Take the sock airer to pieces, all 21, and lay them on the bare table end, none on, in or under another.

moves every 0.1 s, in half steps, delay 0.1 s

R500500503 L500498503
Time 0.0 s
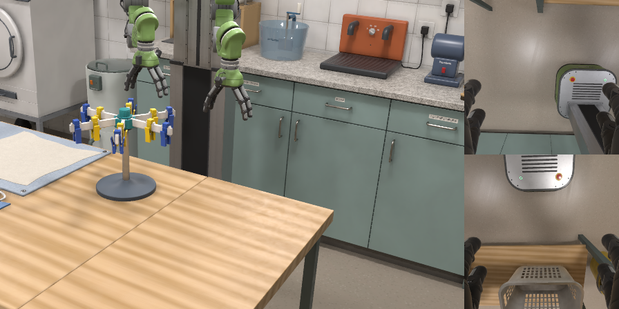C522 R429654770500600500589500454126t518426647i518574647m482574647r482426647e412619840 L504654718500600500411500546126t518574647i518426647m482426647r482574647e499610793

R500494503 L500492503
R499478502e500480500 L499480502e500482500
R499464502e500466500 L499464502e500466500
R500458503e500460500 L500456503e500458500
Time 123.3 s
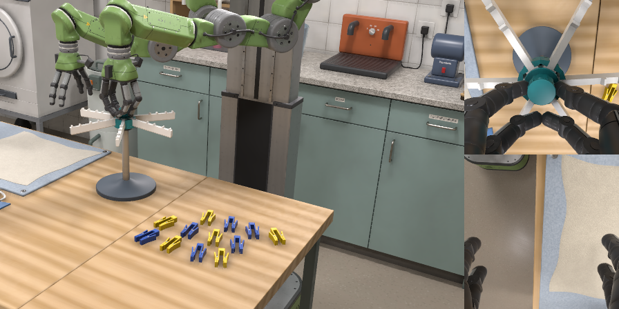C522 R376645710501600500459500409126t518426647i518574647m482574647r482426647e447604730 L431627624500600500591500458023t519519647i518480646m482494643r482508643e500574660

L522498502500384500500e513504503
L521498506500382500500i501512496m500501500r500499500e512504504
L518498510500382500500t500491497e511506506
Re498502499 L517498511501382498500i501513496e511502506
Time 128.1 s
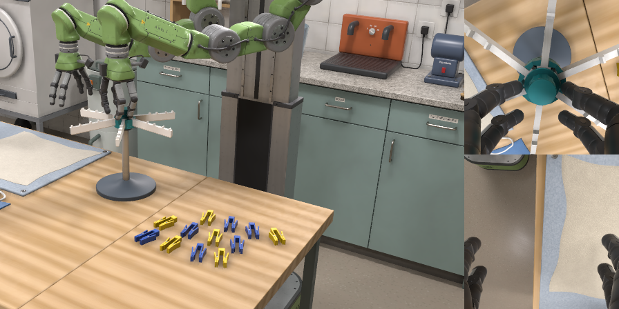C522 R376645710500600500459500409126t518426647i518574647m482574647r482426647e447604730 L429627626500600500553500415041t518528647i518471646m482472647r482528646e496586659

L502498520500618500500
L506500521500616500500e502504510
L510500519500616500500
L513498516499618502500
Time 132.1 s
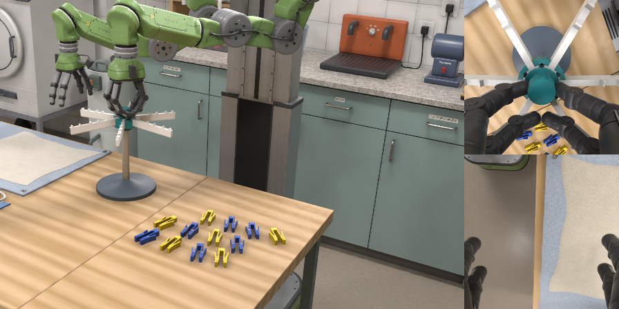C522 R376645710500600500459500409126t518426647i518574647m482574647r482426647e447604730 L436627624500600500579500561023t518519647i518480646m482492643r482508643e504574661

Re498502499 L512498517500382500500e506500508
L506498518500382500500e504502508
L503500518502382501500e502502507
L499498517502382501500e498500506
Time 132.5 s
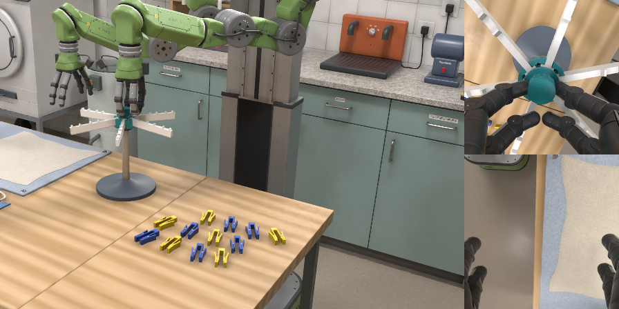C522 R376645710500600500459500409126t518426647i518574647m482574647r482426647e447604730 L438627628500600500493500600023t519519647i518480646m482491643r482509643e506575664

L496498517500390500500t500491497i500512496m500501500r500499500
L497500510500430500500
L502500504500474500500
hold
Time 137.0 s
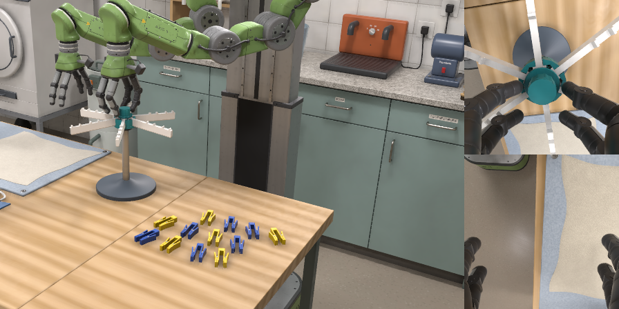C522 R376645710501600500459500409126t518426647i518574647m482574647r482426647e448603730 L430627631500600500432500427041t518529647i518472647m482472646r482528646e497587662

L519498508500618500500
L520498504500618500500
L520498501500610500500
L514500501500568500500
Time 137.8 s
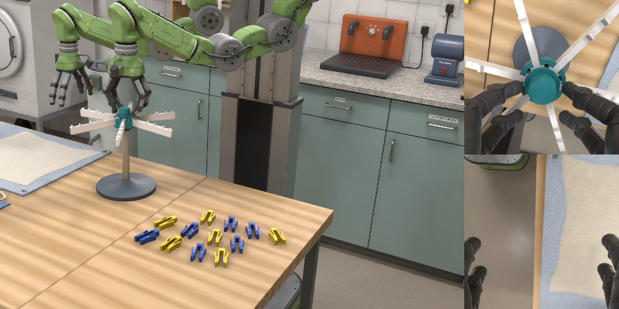C522 R376645710500600500459500409126t518426647i518574647m482574647r482426647e448603730 L434627632500600500403500525041t518529647i518472647m482472646r482528646e500592663

Lt500491500i500508500m500508500r500492500
Lt500497500i500502500m500502500r500498500
R503498503 Lt500495498i500508498m500508498r500492498
Lt500497500i500502500m500502500r500498500
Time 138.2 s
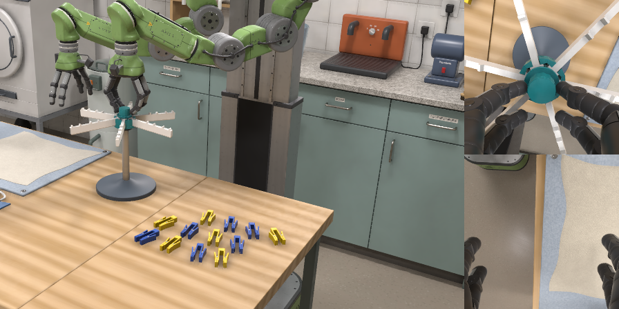C522 R376645710500600500459500409126t518426647i518574647m482574647r482426647e448603730 L434627632500600500403500525029t518522646i518477646m482477646r482523646e500592663

L504500501t500495500i500504500m500504500r500496500
L502500501500492500500t500502501i500498501m500503501e500488500
L496500502500452500500t500502500r500496501e500472500
L490498502500408500500t500494498i500507498m500505498r500495498
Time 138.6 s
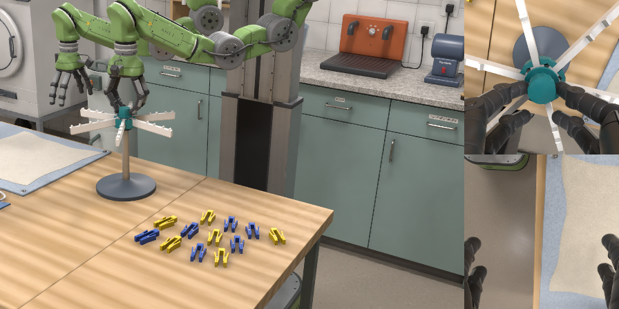C522 R376645710501600500459500409126t518426647i518574647m482574647r482426647e448603730 L434627632500600500401500511028t518522647i518478647m482481647r482519646e500589664

L487496497500386500500t500487496i500515495m500512495r500488495
L487496494500384500500t500484494i500521492m500517493r500484493
L489496491499382502500t500484494i500519493m500513495
L492496488499382502500i500520493r500493498
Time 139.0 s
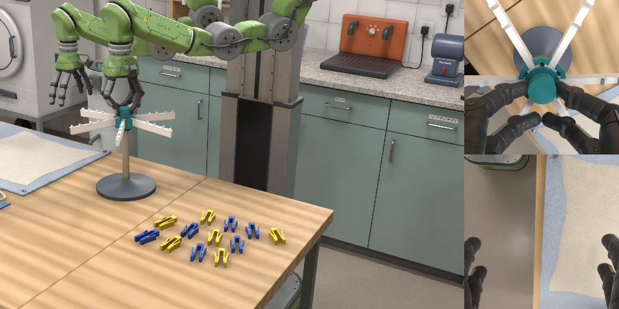C522 R376645710501600500459500409126t518426647i518574647m482574647r482426647e448603730 L430627632501600500419501441023t518520646i518480646m482494641r482507641e498584663

L496496486499382502500i500519493m500504499r500496499
L500496484500382500500t500486495i500518493m500503499
L503496484500382500500i500517494r500497499
L505496484500384500500t500487495i500516494m500502499r500498499
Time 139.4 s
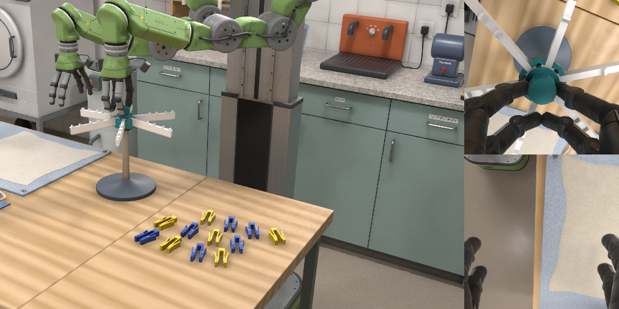C522 R376645710501600500459500409126t518426647i518574647m482574647r482426647e448603730 L429627628500600501505501400023t518520647i518481646m482494642r482507642e497577661

L510496485499384502500t500488496i500515495m500501500r500499500
L514496486499382502500i500514495e505488494
R504498501 L517496488500382500500m500501500r500499500e507492495
L519498492500382500500i500514496m500500499r500501500
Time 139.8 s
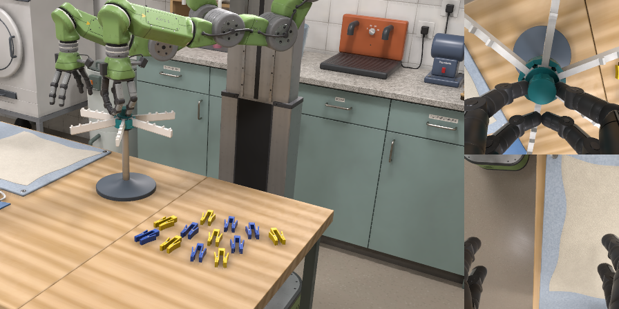C522 R376645710500600500459500409126t518426647i518574647m482574647r482426647e448603730 L430627625500600500573500431023t518519647i518480646m482493643r482507642e498574660

L521498496500382500500t501490497i500513496m500499500e511490499
L521498499500384500500i500512496m500498500r500501500e510496500
L520498504500384500500t501491497m500498501r500501501e510504500
L519498508500382500500i499512496r500502501e512502504
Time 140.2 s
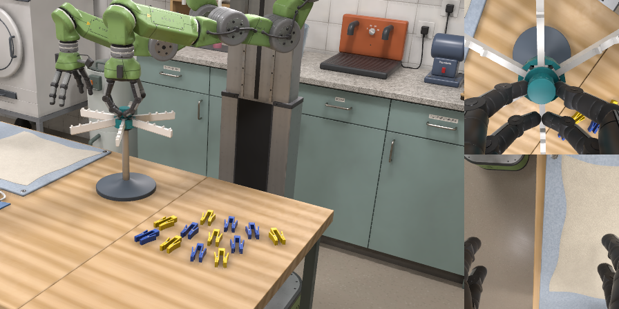C522 R376645710500600500459500409126t518426647i518574647m482574647r482426647e448603730 L434627623500600500599500511024t518519647i518480646m482492642r482508642e501573660

L518498512502382501500i499511497e512498504
L517498514502382501500t500492497m500499500e511504506
L513498516501382498500e508506506
L509498518501382498500r500501500e504504508
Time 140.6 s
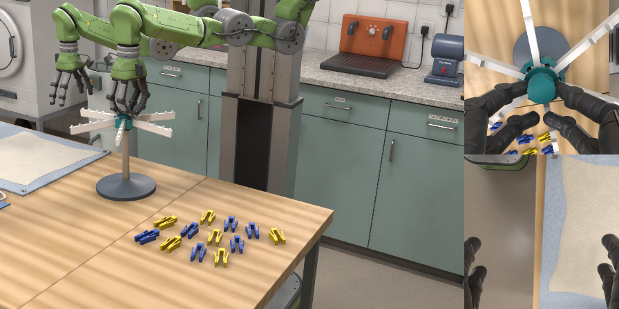C522 R376645710500600500459500409126t518426647i518574647m482574647r482426647e448603730 L437627625500600500556500583024t518519647i518479647m482491643r482510643e505574662

L505498519500382500500e505498509
L502498520500382500500t500491497i499512496m500501500r500499500e502496510
L498498519500382500500t500490497i499513496m500502500e498500506
L496498517500390500500i499514495r500497499e496496505
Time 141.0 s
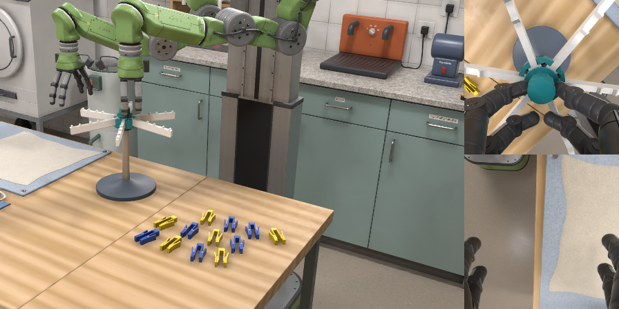C522 R376645710500600500459500409126t518426647i518574647m482574647r482426647e448603730 L437627630500600500462500592024t518519647i518480647m482491643r482510643e506574665

L497498510500430500500i499513496
L502498504500474500500t500491497i499512496m500499500r500501500
Lt500493498i499510497m500497501r500503501
Li499509497m500496501r500504501
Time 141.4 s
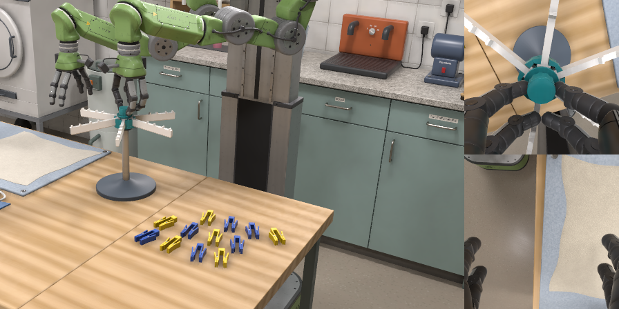C522 R376645710501600500459500409126t518426647i518574647m482574647r482426647e448603730 L437627631500600500435500576024t518519647i518479647m482492643r482509643e505573665

Lt500495498i499507498m500498501
Lt500498500i500502500m500501500r500499500
Lt500500499i500499500m500502499r500498499
Lt500501500i500499500m500501500r500499500
L503498500t500501500i500498500m500499500r500501500
Lt500502500i500498500m500497500r500503500
Lt500505500i500495500m500491501r500508501
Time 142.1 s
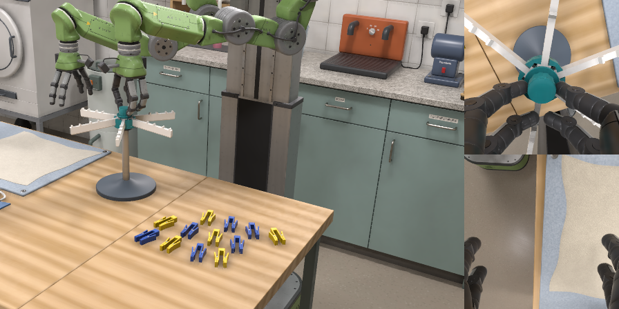C522 R376645710500600500459500409126t518426647i518574647m482574647r482426647e448603730 L437626631500600500436500577028t518521647i518478647m482490644r482510643e505573665

Lt500508499i500493499m500486502r500514502
L503498503t500505499i500496499m500487502r500513502
Li500498500m500490502r500510502
hold
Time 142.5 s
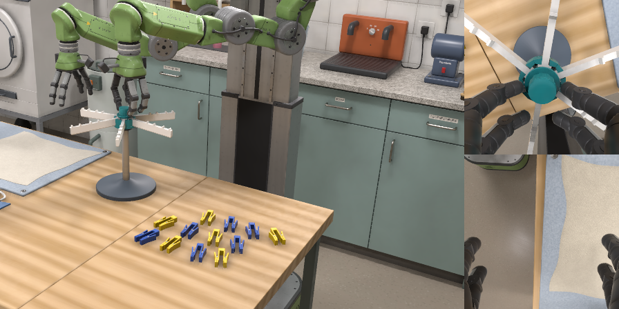C522 R376645710500600500459500409126t518426647i518574647m482574647r482426647e448603730 L437626631500600500436500576041t518528647i518472646m482478645r482523645e505573665

hold
hold
Lm500499500
L504498498502508501500
L508498494502548501500r500501500
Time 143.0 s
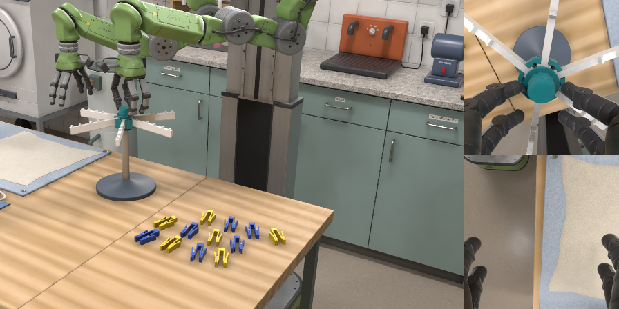C522 R376645710500600500459500409126t518426647i518574647m482574647r482426647e448603730 L437626631500600500436500576041t518528646i518471647m482472646r482527646e505573665

L509500489500590500500
L509500486499612502500
Re498498499 L505500484499618502500e493526489
L502500481500618500500
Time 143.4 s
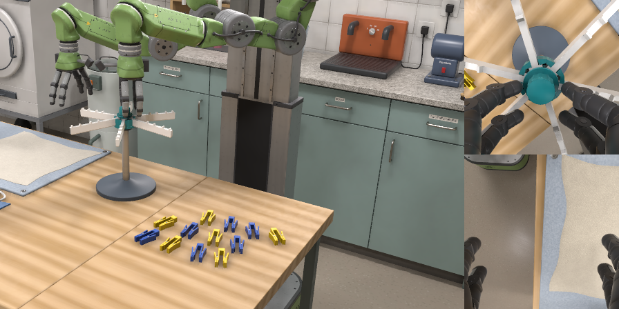C522 R376645710500600500459500409126t518426647i518574647m482574647r482426647e448603730 L437626629500600500486500599041t518528646i518471647m482472646r482528646e506576664

L498498483500618500500
L493496487500618500500
L490500490500618500500
L489498491499618502500
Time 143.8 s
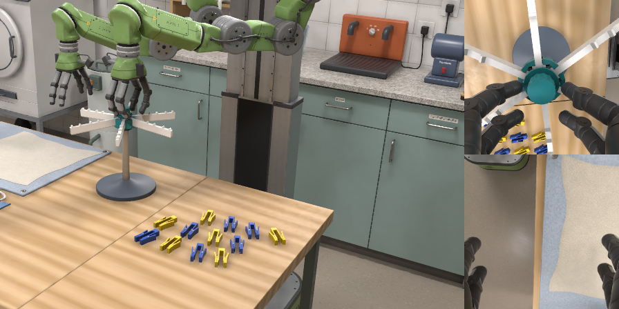C522 R376645710500600500459500409126t518426647i518574647m482574647r482426647e448603730 L437627625500600500567500574041t518528646i518471647m482472646r482528646e503579661

L487498494499616502500
L486498499500618500500
L486498504500618500500
L487498507499618502500
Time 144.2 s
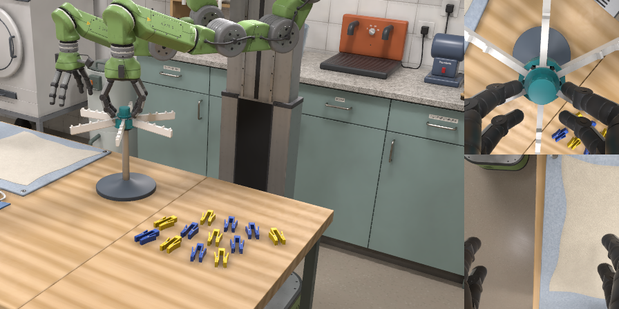C522 R376645710500600500459500409126t518426647i518574647m482574647r482426647e448603730 L433627623500600500600500496041t518528646i518471647m482472646r482528646e499581659

L487500510499618502500
L490498512500616500500
L495498516500616500500
L498498519500616500500
